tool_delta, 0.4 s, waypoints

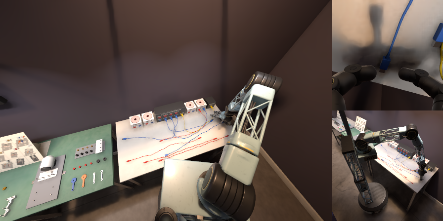R 612 1062 664, 16 97 19, -67 -4 74, 36, tips 0 -31 158, 30 125 157, 0 29 160, -30 123 158. Base. Head 6 53. Camera 1994, 0 80 61, 100 0 0

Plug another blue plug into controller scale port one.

R502500505500500502496t500503500i500500500m500496500r500501499 B500500500
